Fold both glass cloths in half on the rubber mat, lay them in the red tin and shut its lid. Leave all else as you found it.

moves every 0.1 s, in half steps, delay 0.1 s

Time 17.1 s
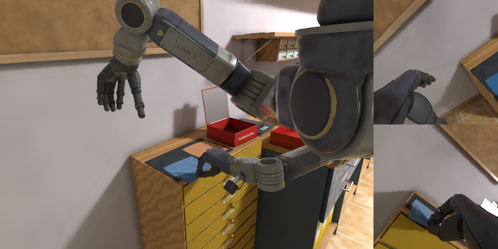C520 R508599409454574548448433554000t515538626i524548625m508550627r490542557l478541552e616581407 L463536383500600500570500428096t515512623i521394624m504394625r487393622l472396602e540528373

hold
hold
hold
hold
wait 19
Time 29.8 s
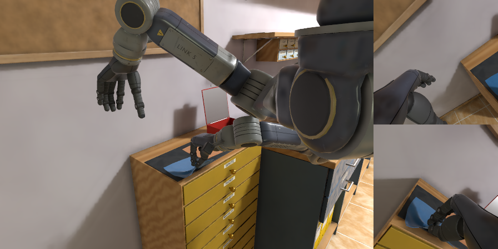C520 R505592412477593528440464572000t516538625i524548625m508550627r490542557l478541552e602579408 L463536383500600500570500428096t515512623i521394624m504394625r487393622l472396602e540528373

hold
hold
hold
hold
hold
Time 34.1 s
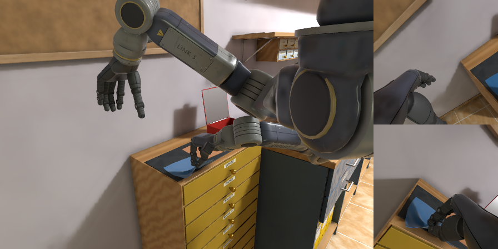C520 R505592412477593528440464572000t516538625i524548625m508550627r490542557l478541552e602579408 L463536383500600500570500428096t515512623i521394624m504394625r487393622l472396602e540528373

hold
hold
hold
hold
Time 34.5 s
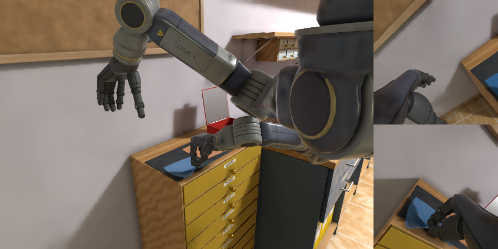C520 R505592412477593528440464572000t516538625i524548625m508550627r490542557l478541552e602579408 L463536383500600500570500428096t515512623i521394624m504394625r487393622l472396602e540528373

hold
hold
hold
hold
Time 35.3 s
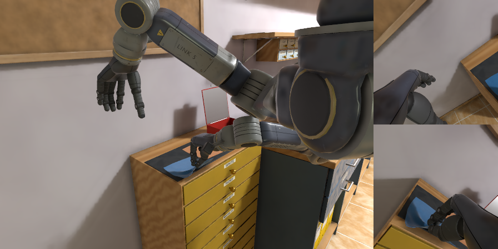C520 R505592412477593528440464572000t516538625i524548625m508550627r490542557l478541552e602579408 L463536383500600500570500428096t515512623i521394624m504394625r487393622l472396602e540528373

hold
hold
hold
hold
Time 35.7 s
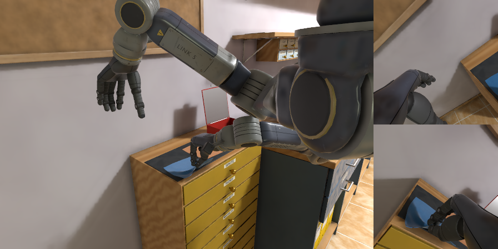C520 R505592412477593528440464572000t516538625i524548625m508550627r490542557l478541552e602579408 L463536383500600500570500428096t515512623i521394624m504394625r487393622l472396602e540528373

hold
hold
hold
hold
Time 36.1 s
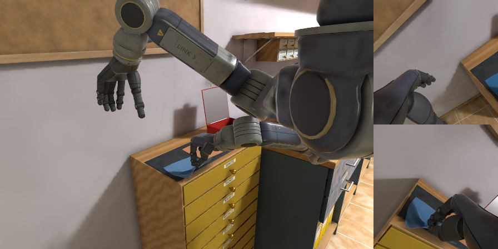C520 R505592412477593528440464572000t516538625i524548625m508550627r490542557l478541552e602579408 L463536383500600500570500428096t515512623i521394624m504394625r487393622l472396602e540528373

hold
hold
hold
hold
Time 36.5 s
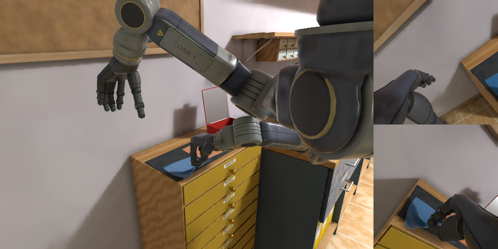C520 R505592412477593528440464572000t516538625i524548625m508550627r490542557l478541552e602579408 L463536383500600500570500428096t515512623i521394624m504394625r487393622l472396602e540528373

hold
hold
hold
hold
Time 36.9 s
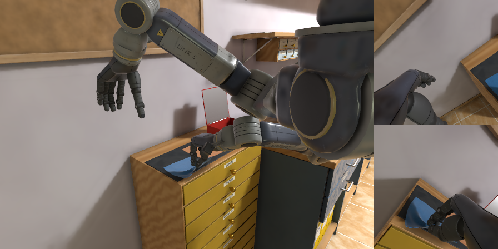C520 R505592412477593528440464572000t516538625i524548625m508550627r490542557l478541552e602579408 L463536383500600500570500428096t515512623i521394624m504394625r487393622l472396602e540528373

hold
hold
hold
hold
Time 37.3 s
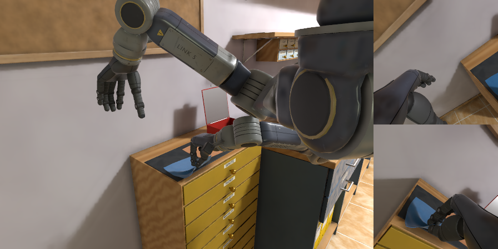C520 R505592412477593528440464572000t516538625i524548625m508550627r490542557l478541552e602579408 L463536383500600500570500428096t515512623i521394624m504394625r487393622l472396602e540528373

hold
hold
hold
hold
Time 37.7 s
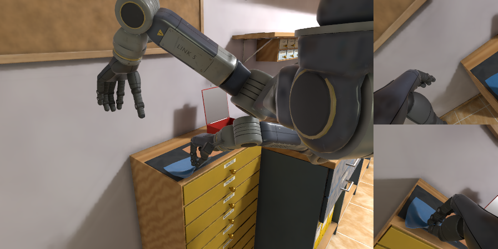C520 R505592412477593528440464572000t516538625i524548625m508550627r490542557l478541552e602579408 L463536383500600500570500428096t515512623i521394624m504394625r487393622l472396602e540528373

hold
hold
hold
hold
L485496481
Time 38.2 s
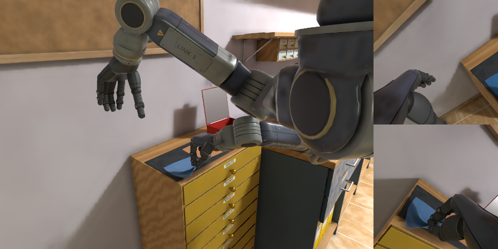C520 R505592412477593528440464572000t516538625i524548625m508550627r490542557l478541552e602579408 L463536383500600500570500428096t515512623i521394624m504394625r487393622l472396602e540528373

L464492462
L448490447
L438490437
L434488432e424472490
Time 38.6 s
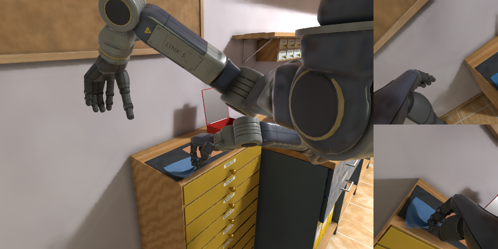C520 R505592413477593528440464572000t516538625i524548625m508550627r490542557l478541552e602579409 L456535377500600500570500428096t515512623i521394624m504394625r487393622l472396602e532526373

R500498500499500498500 L433486431e422468484
R492490512490500490500 L434488432e423472478
R482482525478500482500 L438488437e427476474
R476478530472500479500 L450492448e441484476
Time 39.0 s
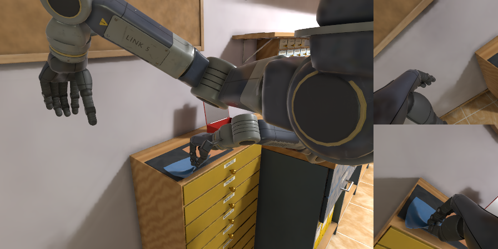C520 R504591413480595525439468573000t516538625i524548625m508550627r490542557l478541552e600578410 L441532362500600500570500428096t515512623i521394624m504394625r487393622l472396602e514520369

R474482532471500477500 L463492461e458488480
R474488532473500476500 L482494478
R477494532474500477500
R477502532472500479500
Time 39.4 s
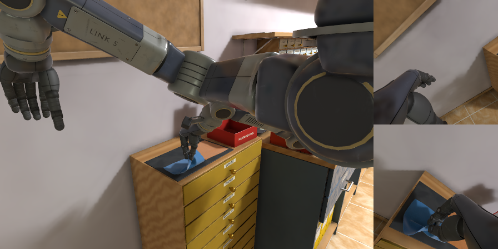C520 R498588420500600502436498577000t516538625i524548625m508550627r490542557l478541552e585566418 L432531353500600500570500428096t515512623i521394624m504394625r487393622l472396602e505517365

R475508533472500479500 L503498500
R474514532472500479500
R477518529474500480500
R480520526478500482500
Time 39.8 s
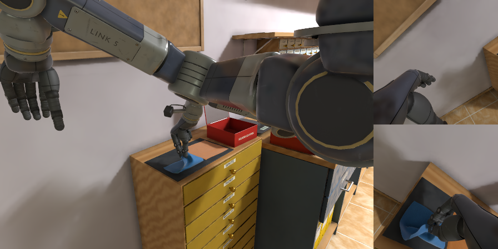C520 R493590426515597483438522575000t516539625i524548625m508550627r490542557l478541552e577559419 L432531353500600500570500428096t515512623i521394624m504394625r487393622l472396602e505517365

R483522524479500484500
R484522521480500485500
R485522520484500487500
R493512511492500494500
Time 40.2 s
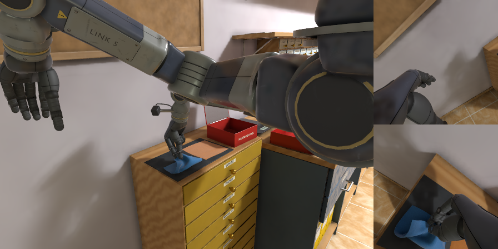C520 R489595431529589465442545568000t516539625i524548625m508550627r490542557l478541552e565547417 L432531353500600500570500428096t515512623i521394624m504394625r487393622l472396602e505517365

hold
hold
R506500501
hold
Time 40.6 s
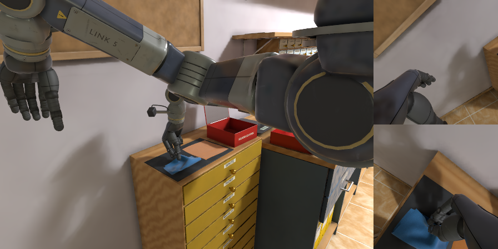C520 R488596432531588463443548567000t516539625i524548625m508550627r490542557l478541552e565547417 L432531353500600500570500428096t515512623i521394624m504394625r487393622l472396602e505517365

hold
L503498500
R504500499 L504498502
hold
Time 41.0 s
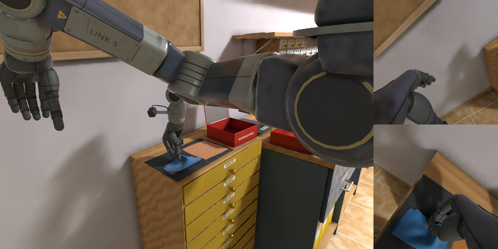C520 R488596432530588464443547567000t516539625i524548625m508550627r490542557l478541552e565547417 L432531354500600500570500428096t515512623i521394624m504394625r487393622l472396602e505517365

hold
R503498500
hold
hold
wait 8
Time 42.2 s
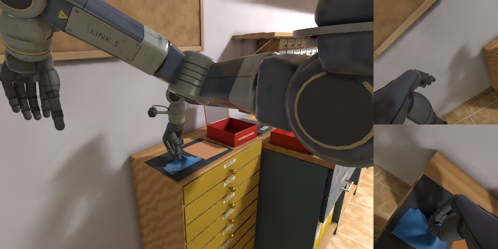C520 R488597432530588464443547567000t516539625i524548625m508549627r490542557l478541552e565547417 L432531354500600500570500428096t515512623i521394624m504394625r487393622l472396602e505517365

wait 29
R508498494
R511500488m498494497
Rt500507498i499499500m499498498r500500502l500500501
R505500496499500498500t500499499i500508501m499506499
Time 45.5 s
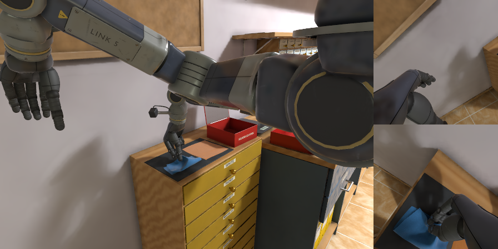C520 R489597431530588464443547567000t516539625i524548625m507549627r490542557l478541552e566548417 L432531354500600500570500428096t515512623i521394624m504394625r487393622l472396602e505517365

Rt500494499i500512501m500512499r500500505l500499504
Rt499492499i501515501m500512499r500499504
Ri499508500m500507500
R504498499i499503499r500500502l500500502
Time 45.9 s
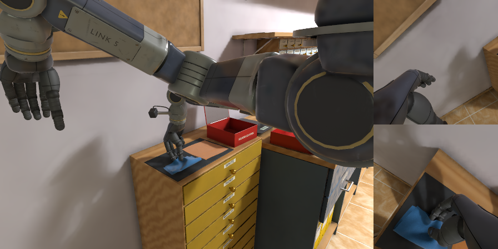C520 R489597431531588463444548567012t515533624i524560626m506561625r490541562l478540556e566548417 L432531354500600500570500428096t515512623i521394624m504394625r487393622l472396602e505517365

Rr500500502
R504498502501500502500t500496501i500504500m500504500r500500502l500500502
R499482508509500508500t500488500i500512500m500512500r500500502
R501464517517500514500r500499501l501500501
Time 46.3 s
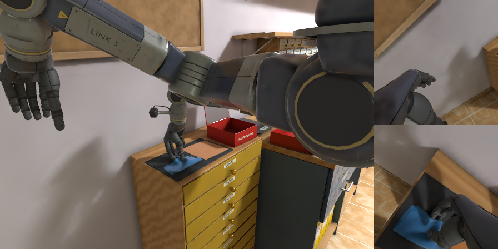C520 R490596431530588464443547568020t515529624i523564625m506565625r490541565l478540558e566548417 L432531354500600500570500428096t515512623i521394624m504394625r487393622l472396602e505517365

R528458521518500516500t500492500i500508500r500499501
R562464525517500514500l501499501e566536534
R587470530516498513500i500501500
R599476533516498513500
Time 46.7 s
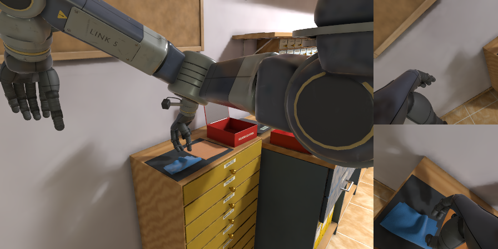C520 R497588437519595477438530573040t515519624i523575625m506574625r490540566l479539559e576554422 L432531354500600500570500428096t515512623i521394624m504394625r487393622l472396602e505517365

R603490534518498516500
R602502533521498516500
R586508526517498514500
R561508517513498510500e566534480
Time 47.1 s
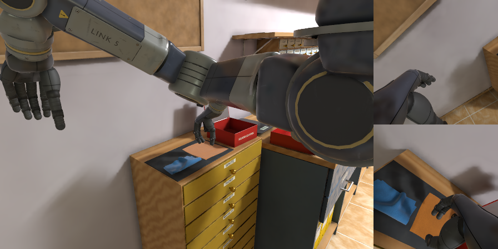C520 R518587445507599492435511575040t515519625i523575625m506574625r490540566l479539559e599567423 L432531354500600500570500428096t515512623i521394624m504394625r487393622l472396602e505517365

R533506509
hold
hold
hold
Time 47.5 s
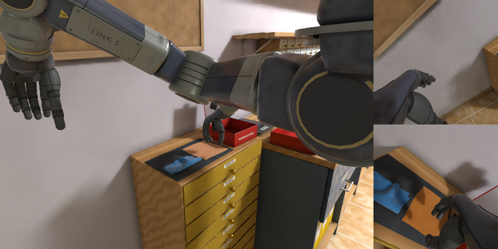C520 R524588447504600496434506575040t515519625i523575625m506574625r490540566l479539559e608572420 L432531354500600500570500428096t515512623i521394624m504394625r487393622l472396602e505517365

hold
hold
R503518497
R503538497
R503542497
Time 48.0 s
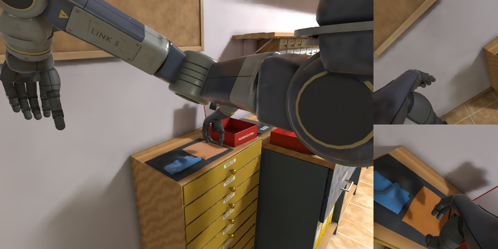C520 R524590447504600496434506575040t515519625i523575625m506574625r490540566l479539559e608573419 L432531354500600500570500428096t515512623i521394624m504394625r487393622l472396602e505517365

R503534497
R503526497
R502518499
R502510499
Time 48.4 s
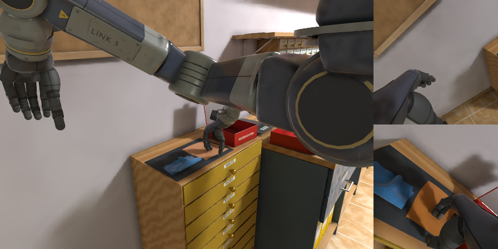C520 R524598447504600496434506575040t515519625i523574625m506574625r490540566l479539559e611576415 L432531354500600500570500428096t515512623i521394624m504394625r487393622l472396602e505517365

R505508496
R514506486499498498500
R524506475
R532508469499498498500m500499500
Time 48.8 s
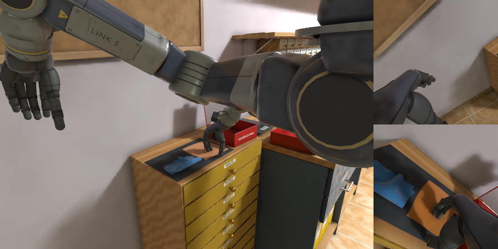C520 R525598446503600497434505575042t515519625i524576625m506576625r490540566l479539559e611577414 L432531354500600500570500428096t515512623i521394624m504394625r487393622l472396602e505517365

R535508464i500499500m500496500
R536508462496496498500m499494500
R536508462m499492500e523514471
R535510464497498497500m499491499
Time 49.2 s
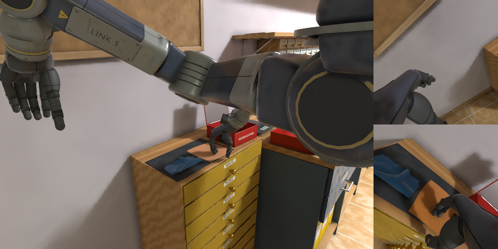C520 R531598440502600497432504573043t515519625i523574625m507580626r490540566l479539559e616581407 L432531354500600500570500428096t515512623i521394624m504394625r487393622l472396602e505517365

R532514466499498498500m500490499
R524512475505498506500m500490499
R514510483515498516500m500489499
R510510490521500519500m500488499
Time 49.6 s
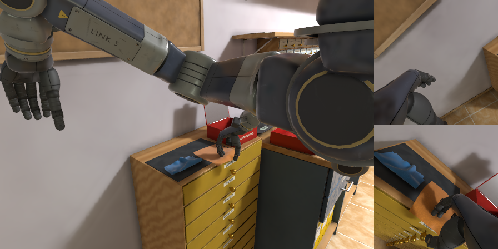C520 R536598435499600501431499572042t515519625i523574625m506579626r490540566l479539559e621585397 L432531354500600500570500428096t515512623i521394624m504394625r487393622l472396602e505517365

R503506495523500522500m500501500
R497506500526500525500m500505501
R497506500526500525500e461484336
R500508500527500524500m500503500
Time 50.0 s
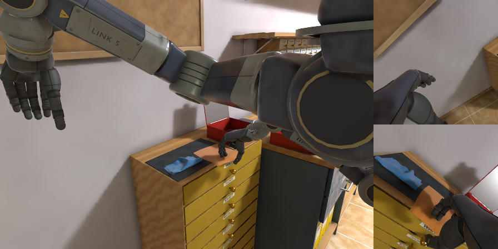C520 R536600435482597517433475570039t515519625i523574625m506572625r490540566l479539559e619589364 L433531354500600500570500428096t515512623i521394624m504394625r487393622l472396602e505517365

R503512500527500524500
R504512502526502525500
R501512502526502525500
R498510504527500524500
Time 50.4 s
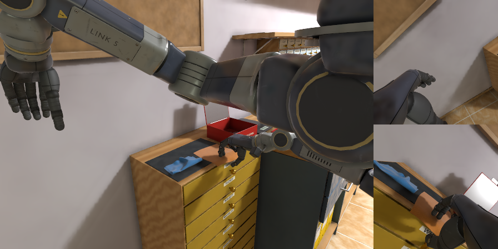C520 R535602435465587536440450562040t515519625i523574625m506574625r490540566l479539559e617583342 L432531354500600500570500428096t515512623i521394624m504394625r487393622l472396602e505517365

R498508507525500524500t500503500i500497500m500497500
R499502506514500514500t501505499i500498500m500499500r500500499
Rt500504500i500498500m500498500r500501500
R502494499501502502500t500502500
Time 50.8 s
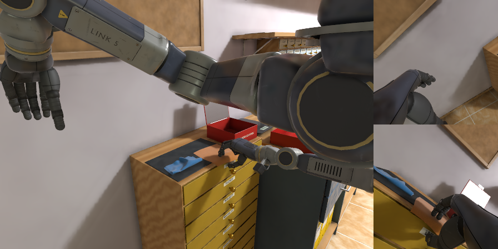C520 R534603437453574549449432553036t515522624i524572625m506573625r490540566l479539559e626583343 L432531354500600500570500428096t515512623i521394624m504394625r487393622l472396602e505517365

R502490499t500504500i500498500m500498500r500500498l500500498
R503488497500500500500t500504500i500496500m500496500r500499500l500500501
R505490496t500504500i500496500m500496500r500500501l500500501
R505492496t500504500i500496500m500496500l500500501
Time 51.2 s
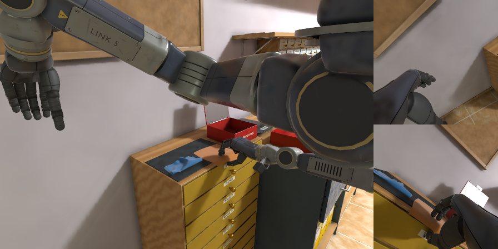C520 R534602437453573549449432553029t515526624i523570625m506570625r490540565l479539559e625583342 L432531354500600500570500428096t515512623i521394624m504394625r487393622l472396602e505517365

R505494496t500504500i500496500m500496500
R505494496t500504500i500496500m500496500
R505492496t500503500i500496500m500496500
R503492497t500504500i500496500m500496500
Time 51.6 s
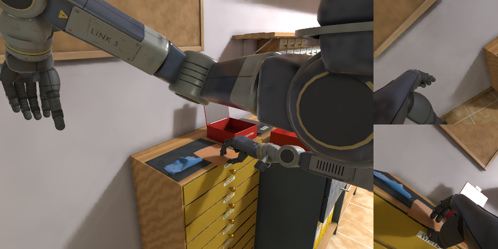C520 R535600436453573549449432553019t515531624i523565625m506565625r490540566l479539560e625582341 L432531354500600500570500428096t515512623i521394624m504394625r487393622l472396602e505517365

R505494496t500504500i500495500m500496500
R505496496t500504500i500495500m500496500
R506498495t500504500i500495500m500496500
Rt499504500i500495500m500496500
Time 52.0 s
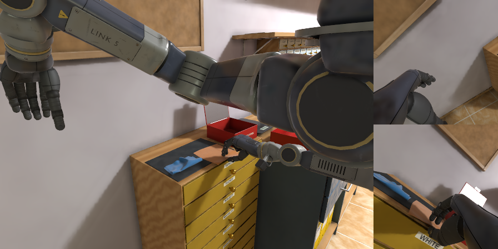C520 R535599435453573549449432553008t516536624i524558625m506559625r490540566l479539560e626582340 L432531354500600500570500428096t515512623i521394624m504394625r487393622l472396602e505517365

Rt499504500i500495500m500495500
Rt500504500i500495500m500495500
Rt500504500i500495500m500495500
Rt500505500i500494499m500495500
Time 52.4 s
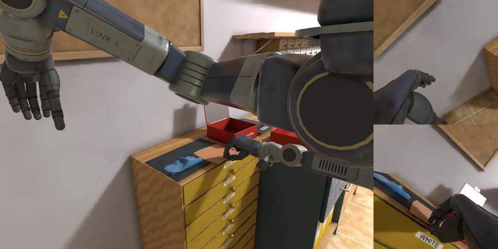C520 R536599435453573549449432553000t515540624i524553626m506554625r490540566l479539560e626582340 L432531354500600500570500428096t515512623i521394624m504394625r487393622l472396602e505517365

Rt500506500m500495500
Rt500507499i499495498m500494499
Rt501507497i498495498m500496498r500500499
Rt501514496i498493498m499492497r500500497l500500498
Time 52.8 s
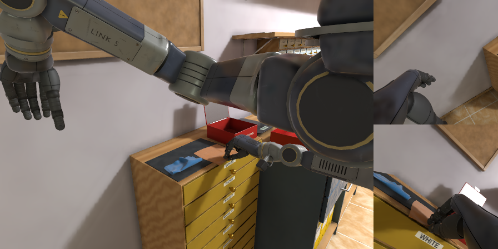C520 R536599435453573549449432553000t514540626i525550626m506552627r490540566l479539560e626582340 L432531354500600500570500428096t515512623i521394624m504394625r487393622l472396602e505517365

Rl501500497
Rt501514496m499493497r500500497
Rr500500497l501501497
Rm500493496r500500497
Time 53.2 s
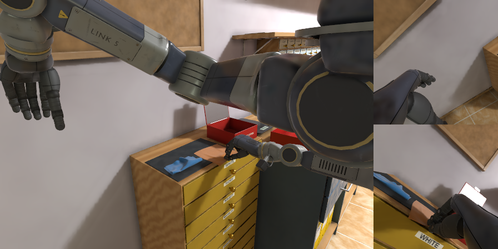C520 R536599435453573549449432553000t514540626i525548625m506551627r490540563l479539557e626582340 L432531354500600500570500428096t515512623i521394624m504394625r487393622l472396602e505517365

Rr500500497l500500498
Rr500500497l500500498
Rt501514496r500501498
Rl500501498
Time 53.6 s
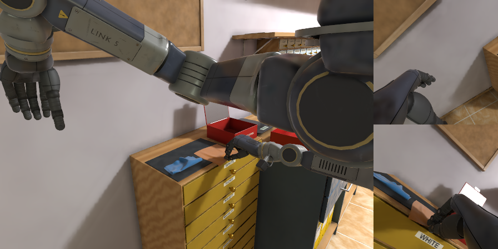C520 R536599435453573549449432553000t514540626i525548625m507551627r490540560l479540554e626582340 L432531354500600500570500428096t515512623i521394624m504394625r487393622l472396602e505517365

Rr499501499
Rr499501499l500501499
hold
Rr500501499
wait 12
Re509504511
hold
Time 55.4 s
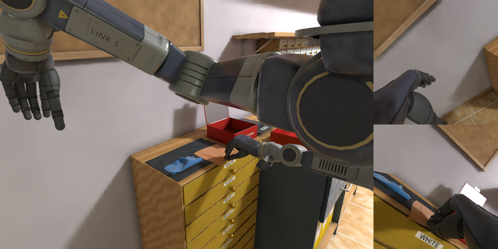C520 R536599435453573549449432553000t514540626i525548625m507551627r490542557l478541552e626582340 L432531354500600500570500428096t515512623i521394624m504394625r487393622l472396602e505517365

Re511504514
hold
R498492501493504495500e491504508
R492482506483508486500e464510509
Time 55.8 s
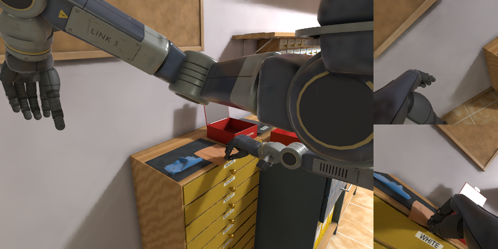C520 R536599435453574549449433553000t514540626i525548625m507551627r490542557l478541552e628582342 L432531354500600500570500428096t515512623i521394624m504394625r487393622l472396602e505517365

R490474513478512479500
R489474515475512479500
R490474516476508481500
R491476518476504481500
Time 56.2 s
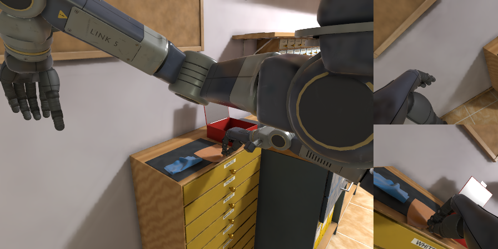C520 R533594438470588537445453569000t514540626i525548625m507551627r490542557l478541552e620588355 L432531354500600500570500428096t515512623i521394624m504394625r487393622l472396602e505517365

R490480519474500480500
R487482521471500477500e497492699
R482482522471500477500e476468682
R479482525472500479500
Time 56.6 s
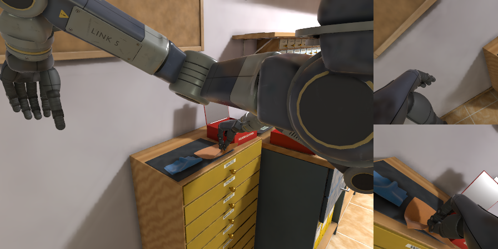C520 R531591442483596521440473576000t514540626i525548625m507551627r490542557l478541552e620589384 L432531354500600500570500428096t515512623i521394624m504394625r487393622l472396602e505517365

R479488528473500476500
R477490529471500477500
R477496529472500479500
R477502529474500480500
